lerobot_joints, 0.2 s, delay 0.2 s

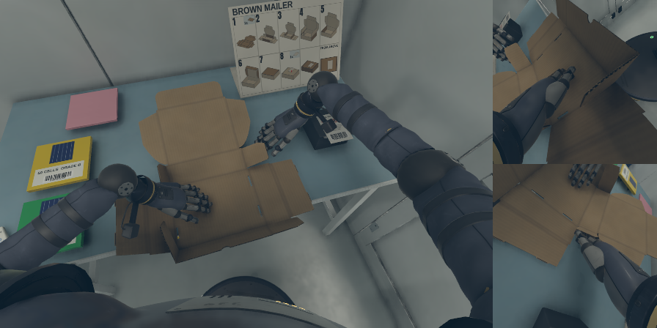R joints 58 12 -64 51 77 -77 -79, 588 -75 850, 10 -23 -97, -30 92 -25, 29, tips 56 104 74, 27 142 99, 4 153 102, -18 145 97, -40 122 85. L joints -8 47 -21 119 52 -69 -37, 327 242 815, -6 23 -97, -35 91 24, 29, tips 56 -104 74, 26 -143 97, 4 -153 102, -18 -145 98, -39 -123 85. Torso joints 778. Base. Head 7 58. Camera 116 6 1475, 52 6 -85, 12 -99 0
{"right_j1.pos": 57.7, "right_j2.pos": 12.3, "right_j3.pos": -63.7, "right_j4.pos": 51.3, "right_j5.pos": 76.5, "right_j6.pos": -76.8, "right_j7.pos": -78.9, "right_grip.pos": 30, "right_thumb_x.pos": 55.7, "right_thumb_y.pos": 104.0, "right_thumb_z.pos": 74.0, "right_index_x.pos": 27.1, "right_index_y.pos": 142.1, "right_index_z.pos": 98.9, "right_middle_x.pos": 3.8, "right_middle_y.pos": 153.4, "right_middle_z.pos": 101.9, "right_ring_x.pos": -17.6, "right_ring_y.pos": 144.9, "right_ring_z.pos": 97.4, "right_little_x.pos": -39.7, "right_little_y.pos": 122.5, "right_little_z.pos": 84.9, "left_j1.pos": -8.4, "left_j2.pos": 47.4, "left_j3.pos": -20.6, "left_j4.pos": 119.1, "left_j5.pos": 52.1, "left_j6.pos": -69.4, "left_j7.pos": -37.3, "left_grip.pos": 31, "left_thumb_x.pos": 56.0, "left_thumb_y.pos": -103.6, "left_thumb_z.pos": 74.2, "left_index_x.pos": 26.4, "left_index_y.pos": -143.0, "left_index_z.pos": 96.8, "left_middle_x.pos": 4.3, "left_middle_y.pos": -153.3, "left_middle_z.pos": 102.0, "left_ring_x.pos": -17.9, "left_ring_y.pos": -144.5, "left_ring_z.pos": 97.9, "left_little_x.pos": -39.5, "left_little_y.pos": -122.7, "left_little_z.pos": 85.1, "t1.pos": 777.9, "forward.pos": 0.0, "left.pos": 0.0, "turn_left.pos": 0.0, "pan.pos": 6.8, "tilt.pos": 58.4}

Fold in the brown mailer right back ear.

{"right_j1.pos": 56.9, "right_j2.pos": 15.1, "right_j3.pos": -65.7, "right_j4.pos": 67.6, "right_j5.pos": 73.7, "right_j6.pos": -81.8, "right_j7.pos": -66.5, "right_grip.pos": 30, "right_thumb_x.pos": 56.4, "right_thumb_y.pos": 103.3, "right_thumb_z.pos": 74.1, "right_index_x.pos": 27.1, "right_index_y.pos": 143.5, "right_index_z.pos": 96.4, "right_middle_x.pos": 4.7, "right_middle_y.pos": 153.5, "right_middle_z.pos": 101.6, "right_ring_x.pos": -17.6, "right_ring_y.pos": 144.9, "right_ring_z.pos": 97.4, "right_little_x.pos": -39.8, "right_little_y.pos": 122.5, "right_little_z.pos": 84.8, "left_j1.pos": -5.8, "left_j2.pos": 46.3, "left_j3.pos": -23.4, "left_j4.pos": 117.4, "left_j5.pos": 48.5, "left_j6.pos": -74.0, "left_j7.pos": -35.1, "left_grip.pos": 15, "left_thumb_x.pos": 56.4, "left_thumb_y.pos": -103.5, "left_thumb_z.pos": 74.6, "left_index_x.pos": 27.2, "left_index_y.pos": -143.1, "left_index_z.pos": 97.7, "left_middle_x.pos": 3.0, "left_middle_y.pos": -127.6, "left_middle_z.pos": 122.7, "left_ring_x.pos": -17.9, "left_ring_y.pos": -144.5, "left_ring_z.pos": 97.9, "left_little_x.pos": -39.8, "left_little_y.pos": -122.5, "left_little_z.pos": 84.4, "t1.pos": 777.1, "forward.pos": -0.1, "left.pos": 0.0, "turn_left.pos": 0.0, "pan.pos": 6.8, "tilt.pos": 58.4}
